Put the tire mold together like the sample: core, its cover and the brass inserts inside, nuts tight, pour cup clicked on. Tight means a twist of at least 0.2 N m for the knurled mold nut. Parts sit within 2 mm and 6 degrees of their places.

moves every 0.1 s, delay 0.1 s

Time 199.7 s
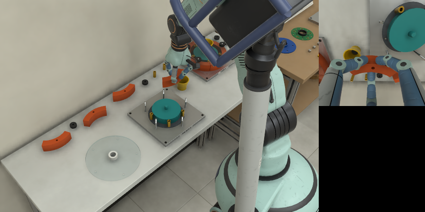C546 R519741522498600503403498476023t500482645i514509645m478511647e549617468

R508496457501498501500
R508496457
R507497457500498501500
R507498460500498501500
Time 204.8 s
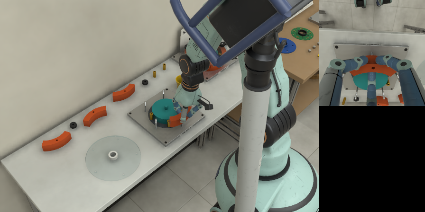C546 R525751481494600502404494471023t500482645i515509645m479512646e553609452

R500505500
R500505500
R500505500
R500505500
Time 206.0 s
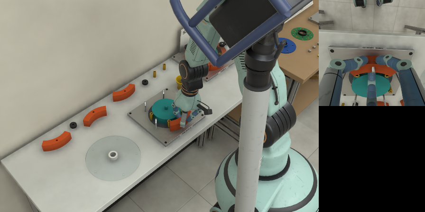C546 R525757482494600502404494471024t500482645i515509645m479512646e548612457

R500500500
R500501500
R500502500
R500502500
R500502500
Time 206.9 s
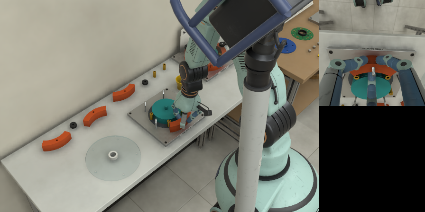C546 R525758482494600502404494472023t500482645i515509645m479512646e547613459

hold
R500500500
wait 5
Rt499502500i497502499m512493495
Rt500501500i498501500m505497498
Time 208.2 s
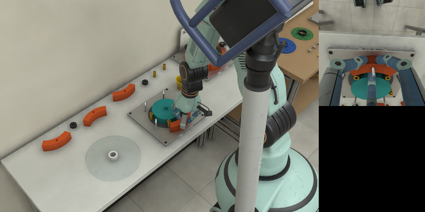C546 R526758482494600502404494472025t500482645i516509645m478512646e547613459

Rt500498500m498502500
Rm497502500
hold
R499499501
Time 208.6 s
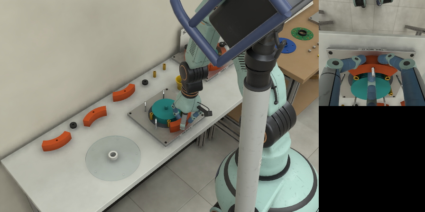C546 R526758481494600502404494472031t500478645i519511645m477513646e547613459

R500498501m497503501
R500496500
R500495500m497502501
R499492501t500499500i501501500m499500500
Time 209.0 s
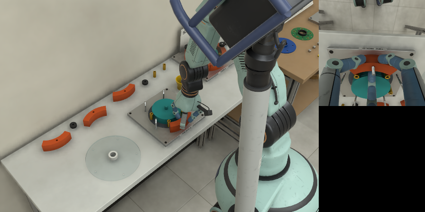C546 R525757482493600502404494472033t500478645i520511645m475515646e548613458

R499488501t500497501i502501501m502498500
R500484500t500496501i503502501
R501483499m502499500
R501484500t500498501i502501501
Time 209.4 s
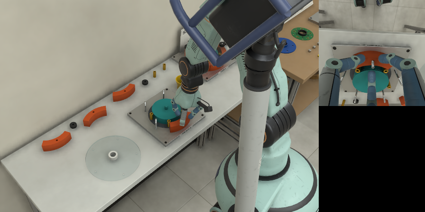C546 R525752482493600502404494471036t500475646i521512646m475514646e551610454

R501486501i502501501
R500490501
R500495500t500499500
R500498499
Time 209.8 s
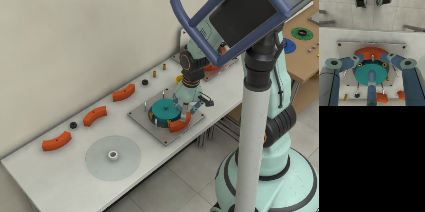C546 R526746482493600502404494472038t500473647i523514647m476514646e556607449

hold
hold
R499499503t500503500i497498500m502499500
R497497506500499500500t500505500i496497500m508496500
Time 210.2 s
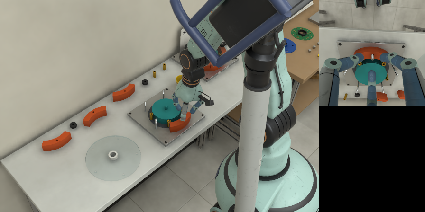C546 R526746482494600502404494472039t500472647i524514647m476514646e556607448

R496496512500498500500t500505500i496497500m504498500
R495495518500496500500t500505500i496497500m504498500
R492495525500493500500t500505500i496498500m503498500
R489496531500491499500t500503499i496498498m504497499
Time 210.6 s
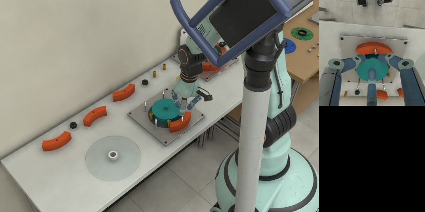C546 R524744485494600501405494469029t500477647i520511647m481511646e556607450

R487497535500488499500t500502500i498499500m502499500
R486498538501485499500t500503499i496498499m503498499
R486499540501484499500t500499501i501501501m499501501
R486500541501484498500t500503499i497498499m504498499
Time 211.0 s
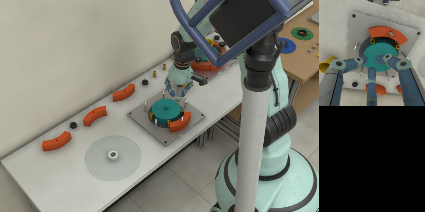C546 R519743501495600500412495452021t500482646i516509646m484509646e552611457

R485500543501483498500t500499501i501501501m500500501
R485500542501483499500
R486501541501483499500
R486501540501483499500
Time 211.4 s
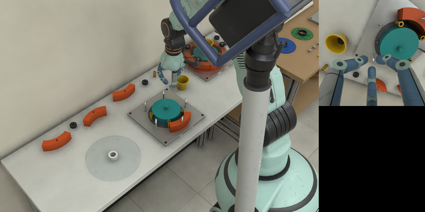C546 R513742520497600499427498432019t500482647i515509646m485509647e546618468

R486502539501484499500
R486504539501484499500
R486508539501485499500
R486511537501486499500
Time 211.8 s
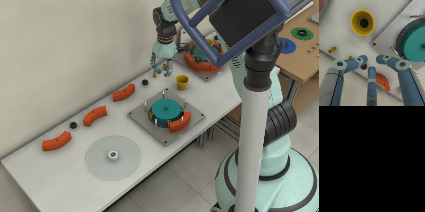C546 R507743537499600499447499415020t500482647i516509647m485509647e542627479

R487512531501488500500
R489512526501490500500
R491513520501493500500
R492513515501495501500
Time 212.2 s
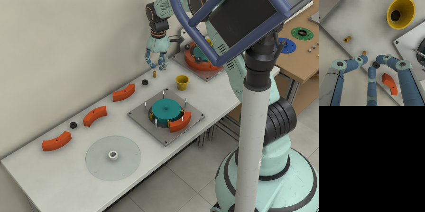C546 R501748551501600500463500407020t500482647i516509647m485509647e537638488

R494510510
R497508505500499500500
R498506502
R498506501
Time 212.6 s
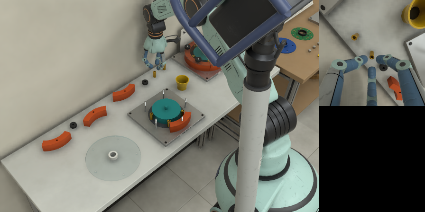C546 R499753556500600500468500405020t500481647i516509647m485509647e535644492

R498504500
R499503500
hold
hold
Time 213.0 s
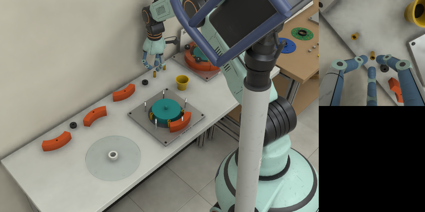C546 R498755556500600500468500405020t500481647i516509647m485509647e535645493

hold
R500500499
R500502498
R500504498
R499506499
